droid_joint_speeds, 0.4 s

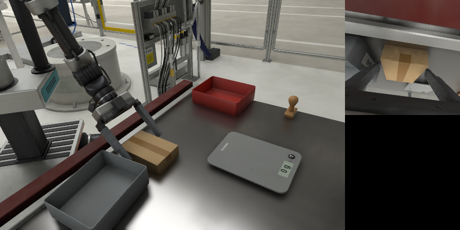R joints -54 45 16 124 -143 40 156, 294 494 36, 50 50 -71, -71 70 -1, 128. Torso joints 180. Camera 896 529 512, -84 9 -54, 15 99 -7

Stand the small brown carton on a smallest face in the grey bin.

[0.10, 0.08, 0.09, -0.04, 0.00, 0.05, -0.08, 0.00, 0.001]
